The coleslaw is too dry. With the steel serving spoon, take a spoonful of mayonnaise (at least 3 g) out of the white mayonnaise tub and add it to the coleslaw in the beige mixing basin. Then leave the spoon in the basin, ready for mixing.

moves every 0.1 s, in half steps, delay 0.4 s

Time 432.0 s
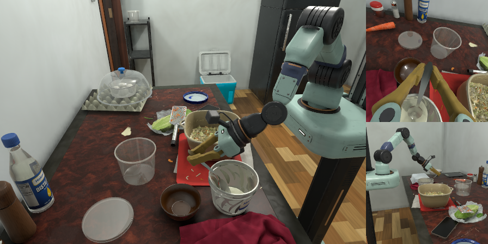C531 R502596362422562509513502599008e569517376

R505510480500478504500
R510514488500486502500
R510516496
R496516500500500492500
R482514501499500482500
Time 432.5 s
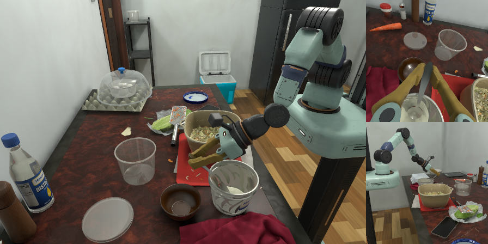C531 R502597358420560499502503600008e569518376

R472518503501500474500
R470520503501500470500
R474520501499500472500
R480516499499500478500
R488514498499500480500
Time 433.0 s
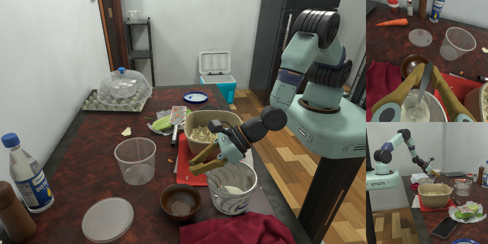C531 R502601357423564496498503600008e567519376

R500514498499498480500
R512514500499498480500
R514512501499500484500
hold
R504502500
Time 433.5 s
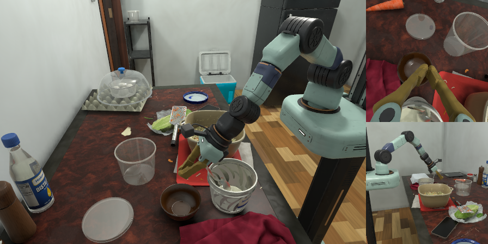C531 R496606358441580496500504600000e562523379

hold
hold
hold
hold
hold
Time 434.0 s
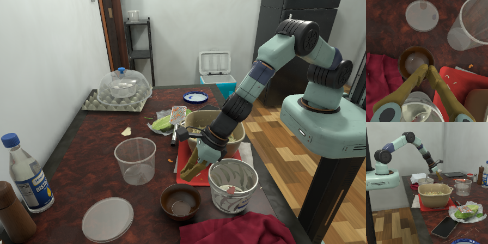C531 R498608358450586496500505600000e560524380

hold
hold
hold
hold
hold
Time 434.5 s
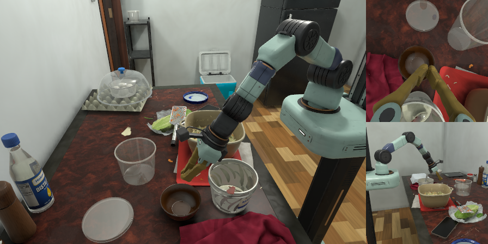C531 R498608357450586496500505600000e560524380

hold
hold
hold
hold
hold
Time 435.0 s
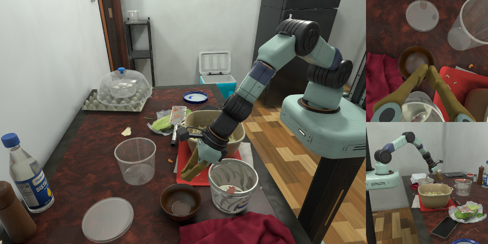C531 R498608357450586496500505600000e560524380

hold
hold
hold
hold
hold
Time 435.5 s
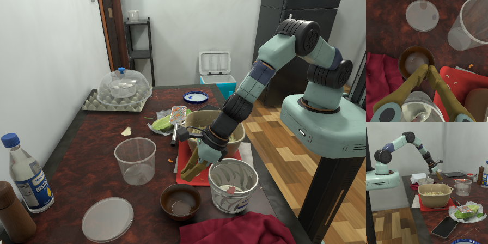C531 R498608357450586496500505600000e560524380

hold
hold
hold
hold
hold
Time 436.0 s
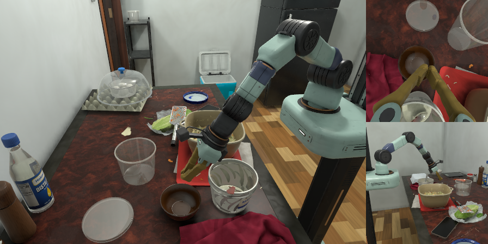C531 R498608357450586496500505600000e560524380

hold
hold
hold
hold
hold
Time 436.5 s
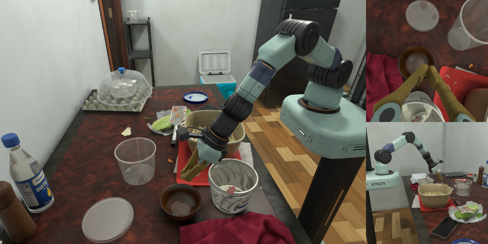C531 R498608357450586496500505600000e560524380

hold
hold
hold
hold
hold
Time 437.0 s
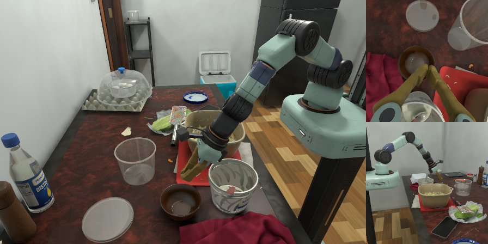C531 R498608357450586496500505600000e560524380

hold
hold
hold
hold
hold
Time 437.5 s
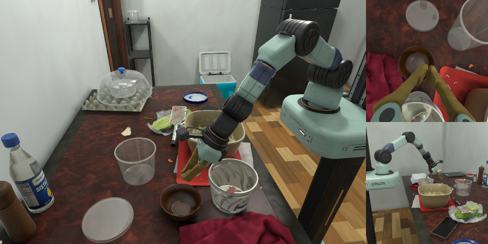C531 R498608357450586496500505600000e560524380

hold
hold
hold
hold
hold
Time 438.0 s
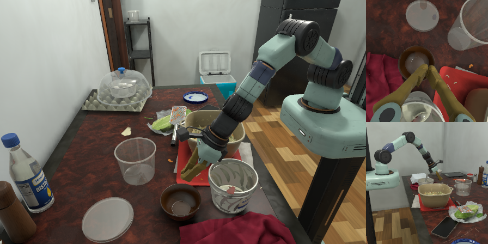C531 R498608357450586496500505600000e560524380

hold
hold
hold
hold
hold
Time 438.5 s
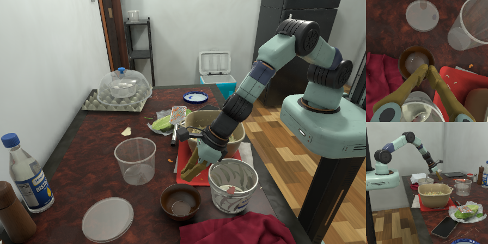C531 R498608357450586496500505600000e560524380

hold
hold
hold
hold
hold
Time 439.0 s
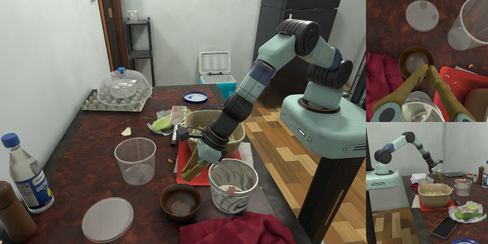C531 R498608357450586496500505600000e560524380

hold
hold
hold
hold
hold
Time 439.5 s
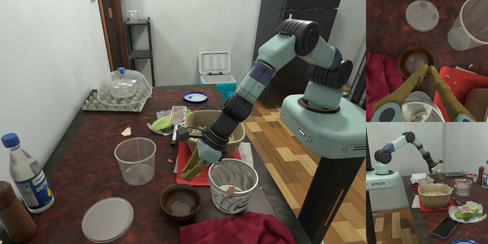C531 R498608357450586496500505600000e560524380

hold
hold
hold
hold
hold
